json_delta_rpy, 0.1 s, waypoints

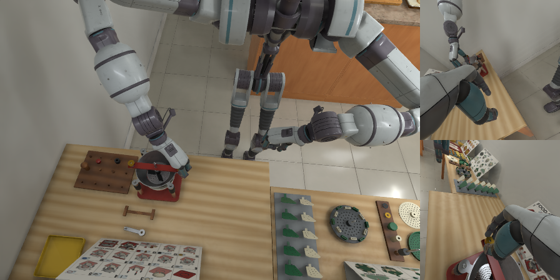R 523 -346 188, -1 1 -100, 69 73 0, 16, tips 22 40 153, 33 76 154, 9 77 154. L 414 23 226, -2 -2 -100, 2 100 -2, 23, tips 21 -28 153, 22 -88 154, 9 -54 93. Base. Camera 916 -216 1113, -50 -2 -87, -9 100 3

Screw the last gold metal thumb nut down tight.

{"right": {"position": {"x": 1.8, "y": 2.2, "z": 0.0}, "rotation": {"roll": 0.1, "pitch": 0.0, "yaw": -6.6}, "grip": 0.02, "thumb": {"thumb_x": 0.4, "thumb_y": 11.8, "thumb_z": -3.3}, "index": {"index_x": -0.8, "index_y": -3.5, "index_z": -1.1}, "middle": {"middle_x": -0.8, "middle_y": -5.6, "middle_z": -2.4}}, "left": {"position": {"x": 0.5, "y": 0.1, "z": -0.6}, "grip": 0.20, "thumb": {"thumb_x": 0.2, "thumb_y": -0.6, "thumb_z": 0.0}, "index": {"index_x": -0.3, "index_y": -0.1, "index_z": -0.1}, "middle": {"middle_x": -0.1, "middle_y": -0.1, "middle_z": -0.7}}, "base": {"forward": 0.2, "left": -0.2, "turn_left": 0.0}}
